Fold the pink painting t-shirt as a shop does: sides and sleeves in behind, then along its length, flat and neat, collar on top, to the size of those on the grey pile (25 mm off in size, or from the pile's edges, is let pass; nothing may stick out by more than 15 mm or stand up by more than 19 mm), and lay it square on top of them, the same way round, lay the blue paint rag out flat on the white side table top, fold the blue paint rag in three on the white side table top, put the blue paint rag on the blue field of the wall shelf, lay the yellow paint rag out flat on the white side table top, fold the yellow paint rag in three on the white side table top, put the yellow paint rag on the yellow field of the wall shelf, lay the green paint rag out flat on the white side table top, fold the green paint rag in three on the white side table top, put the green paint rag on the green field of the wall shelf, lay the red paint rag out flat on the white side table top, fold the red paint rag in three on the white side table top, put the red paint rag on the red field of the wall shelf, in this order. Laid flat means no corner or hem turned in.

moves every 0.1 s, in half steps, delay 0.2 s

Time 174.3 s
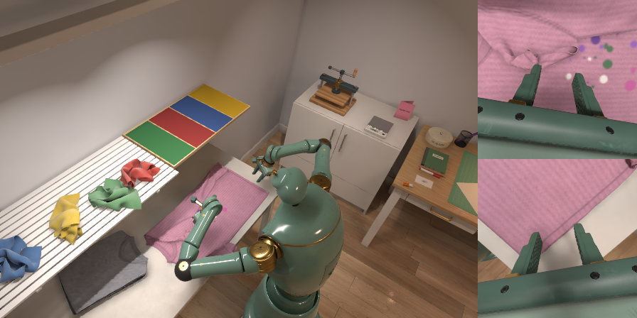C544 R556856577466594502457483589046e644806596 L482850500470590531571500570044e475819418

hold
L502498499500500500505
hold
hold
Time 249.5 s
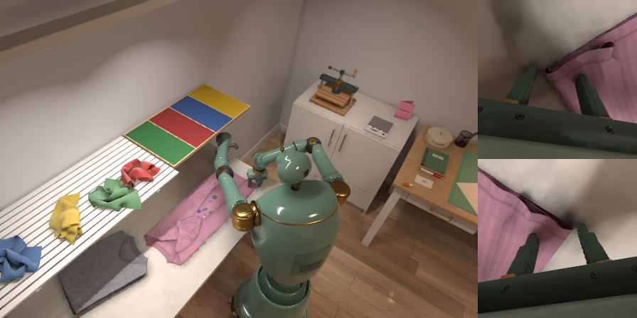C544 R556877578493600499598507517054e627798588 L508876614501600493516493401054e511818545

L501502497
R499502498 L499504498
R498504497 L501502497
R494504499 L501500494
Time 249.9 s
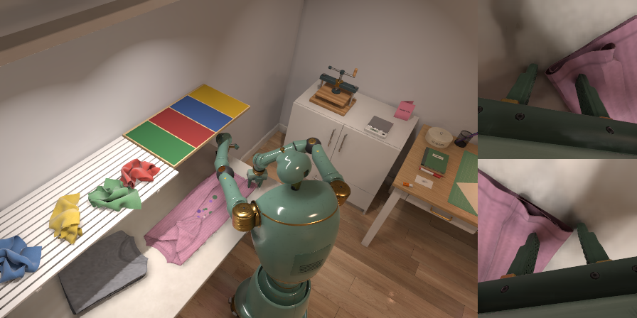C544 R556878578493600499598507517054e627799588 L508877614501600493516493401054e511819545

R492504498500500500491 L501502490502500499491
R489504497 L500502488
R489502497500500500490 L501502490500500500491
R489502497 L501502490
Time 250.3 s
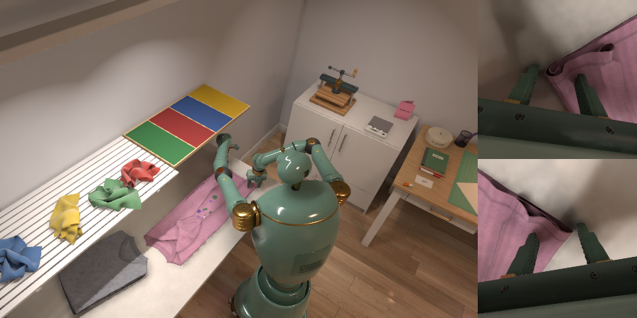C544 R555878578493600499598507517045e626799588 L508877613501600494516494401045e506821543

R491502496500500500490 L503502489500500500490
R491502496 L503502489
R492502498500500500490 L501504490499500498490
R492502498500500500490 L501504490499500498490
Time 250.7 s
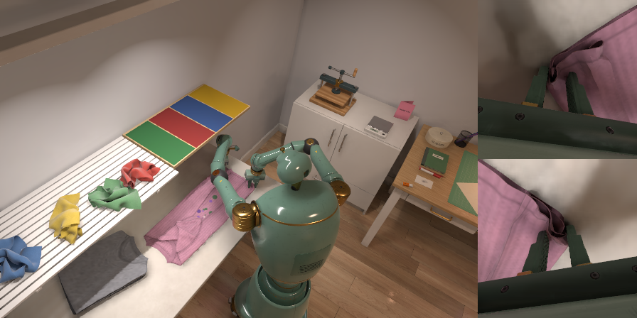C544 R552878577493600499598507517026e624799587 L508877610501600494516494401026e503823541

R492504498499500498492 L501504490500500500492
R489504497 L503502489
R493502497500500500495 L502504492
L500504496500500500495
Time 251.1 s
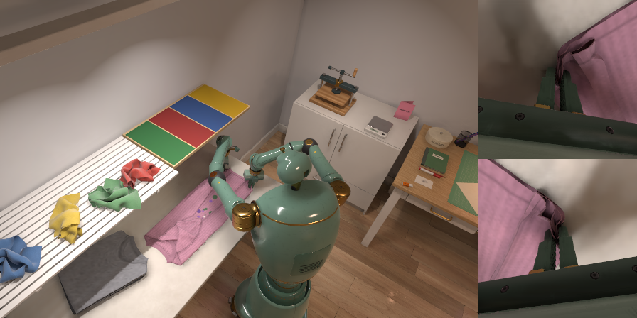C544 R551878577493600499598507517007e622799587 L509877609501600494516494401008e501824540

hold
hold
hold
hold
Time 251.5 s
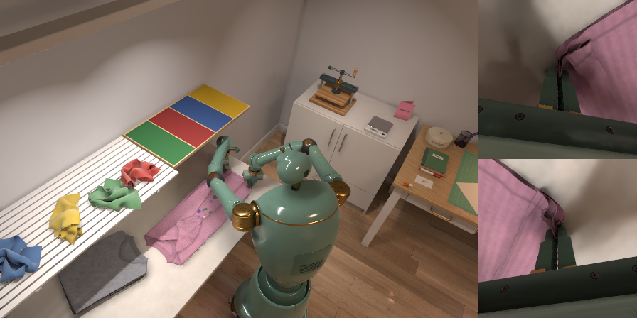C544 R550878577493600499598508517004e622799587 L509877608501600494516494401004e499824539

R499496498502498496500 L499498498503502501500
R499490498506494494500 L498490497507506500500
R500480496508490490500 L494480494513510499500
R500472493510488489500 L494474494520514497500
R499472494509484492500 L494472494520516497500
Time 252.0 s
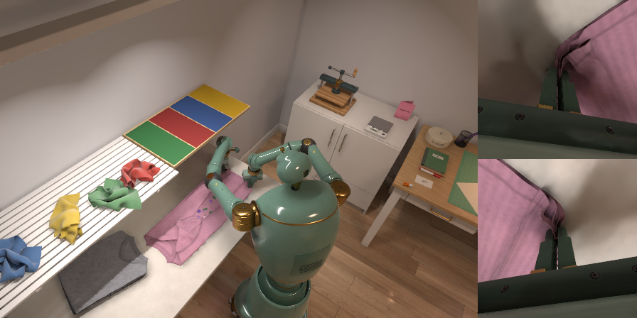C544 R550877577495600501598504520004e620798586 L508876608501600498513498401004e497825538

R499476494508482495500 L496476493517518497500
R499478494510480496500 L496480493517520497500
R497482492510480496500 L493480493516520499500
R497482492510480496500 L495480492516520499500
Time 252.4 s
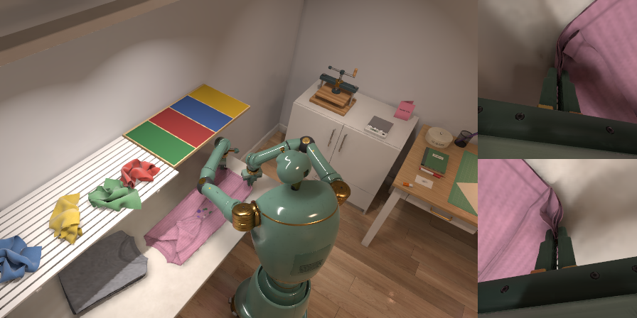C544 R549871576500600508595497532004e617793584 L507870606503599512500512401004e488827531

R497482492510480496500 L496482493516520499500
R496482493508480497500 L497482495516520499500
R494480494509480499500 L496482493518520498500
R496480493511480498500 L495480492518520498500
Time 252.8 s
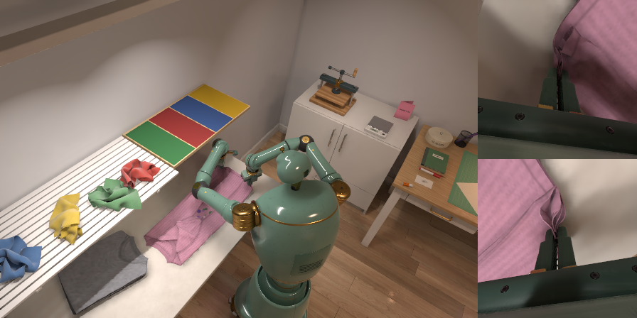C544 R548867574500599516588492547004e615789582 L506866605507597524483525405004e481829524

R497480492510480496500 L497480492516520499500
R496480493508480497500 L497480492516520499500
R496482493508480497500 L496482493516518499500
R495482492508480495500 L495482492517518501500
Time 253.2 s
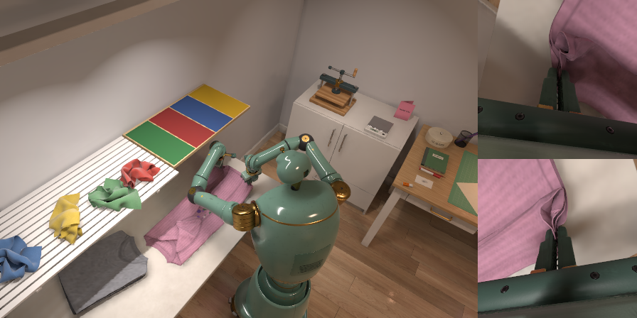C544 R547862573499597523580487559004e614786581 L505862603512593535470537412004e476831518

R494482490508480495500 L494482490519518504500
R495482489508480495500 L494482490519516504500
R495482489509480492500 L494482490519516504500
R494482490509482492500 L494482490519518504500
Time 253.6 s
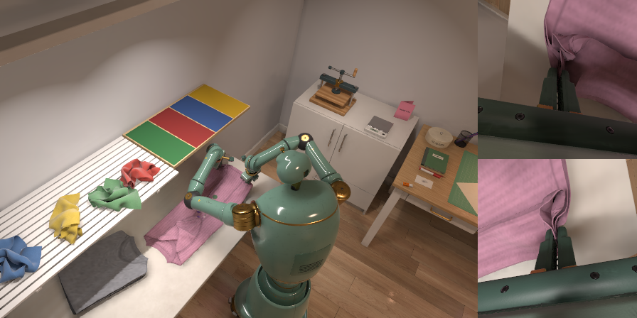C544 R546859571498596528571481568004e612784580 L504858602515588545459547421004e473833513

R494480490508482495500 L494482490519518504500
R494480490508480495500 L492480491519516504500
R494482490507480493500 L494482490519516504500
R493484488507480493500 L495482489519518504500
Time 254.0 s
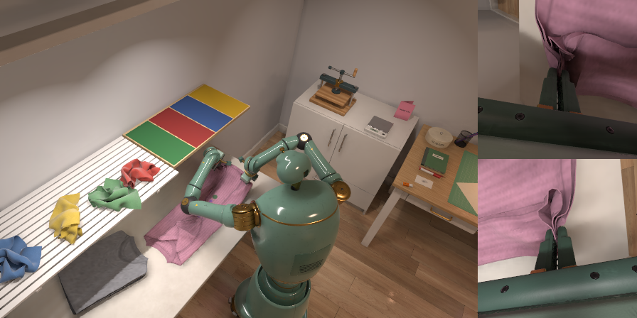C544 R545855569498594535558473577004e609781577 L502854599519581556447556437004e469836505

R493484488508482495500 L496482490519518504500
R496486490507486496500 L497486492515512505500
R499490494505490497500 L499490494509508504500
R499496498503494498500 L499492498506504501500
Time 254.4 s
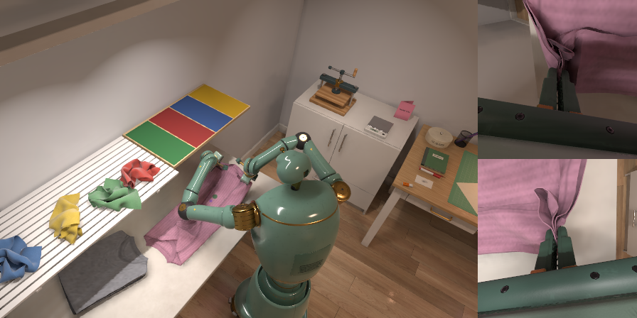C544 R543851567497592540546466582004e607778574 L501851597523574563438561451004e467837499

R499498498
hold
hold
hold
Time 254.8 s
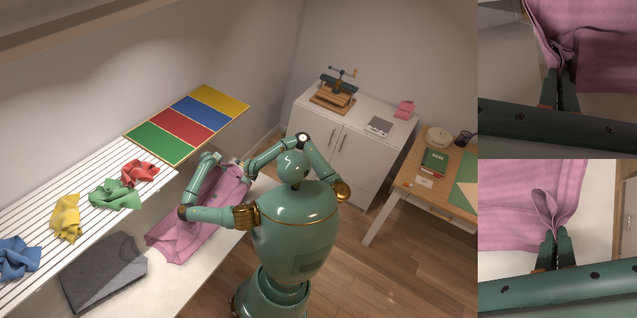C544 R543851567497591541543464583004e606778574 L501850597524572565437562453004e467837498

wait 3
B499502499
B496506499
B493510500
B490514500
B487518500
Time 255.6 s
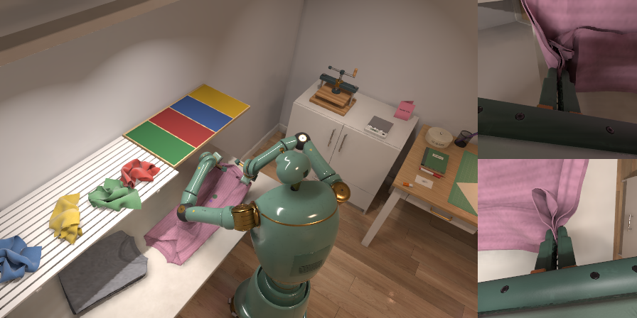C544 R542851565497591541544465583004e606778573 L500850596524573565437562453004e466837497

B485522500
B483526500
B480530499
B477533499
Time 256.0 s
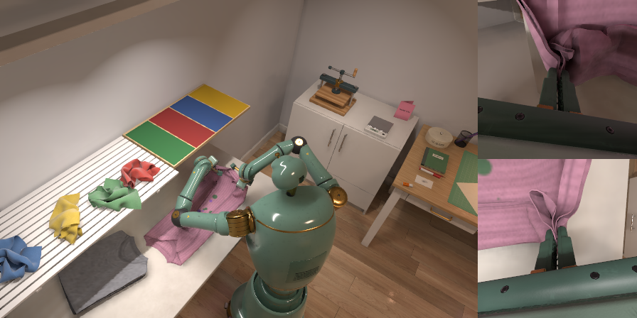C544 R535851555497591541544465583004e598778562 L492850586524573565437562453004e459837486

B476534500
B474537500
B473539500
B472541499
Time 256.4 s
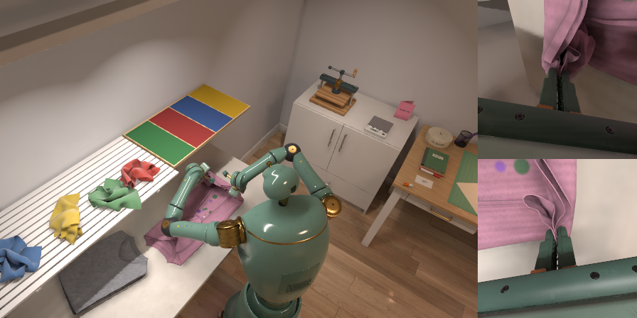C544 R524851540497591541544465583004e587778547 L482850571524572565437562454004e448837471

B471542499
B469544500
B469544500
B471543499
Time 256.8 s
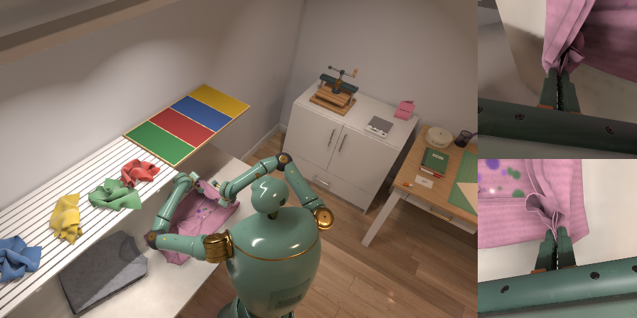C544 R513851525497591541544465583004e578778534 L471850555524573564437562454004e439837458

B471543499
L500500500 B471542500
B471541500
B472540500
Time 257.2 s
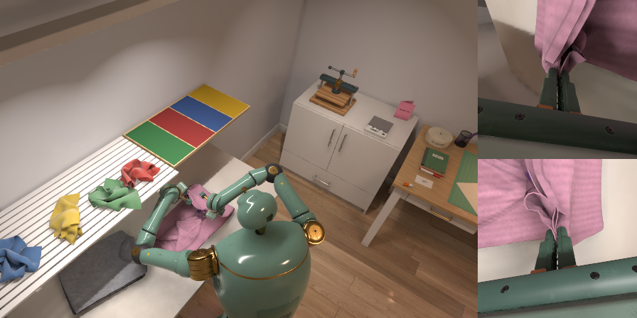C544 R500851506497591541544465582004e565778515 L458850537524573564437562454004e425837440

B475536499
B477534499
B478532500
B480528500
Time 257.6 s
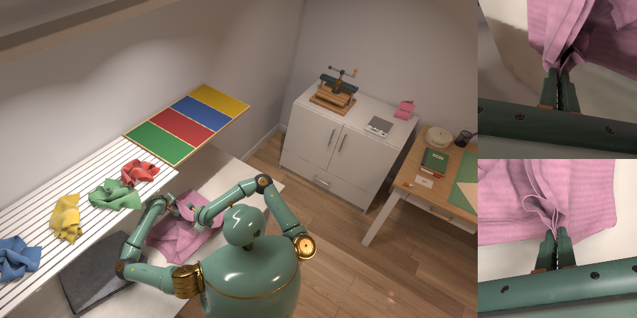C544 R487851488497591541544465582004e550778494 L445850518524573564437562454004e410837419

B482525500
B485522500
B488518500
B491514500
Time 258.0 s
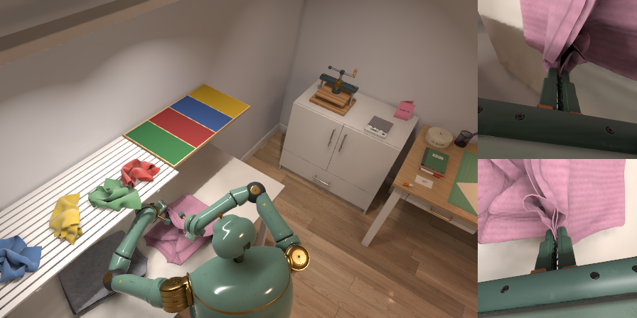C544 R479851476497591541544464582004e542778483 L436850507524572565437562454004e402837408

B494509500
B496505499
hold
L502498499
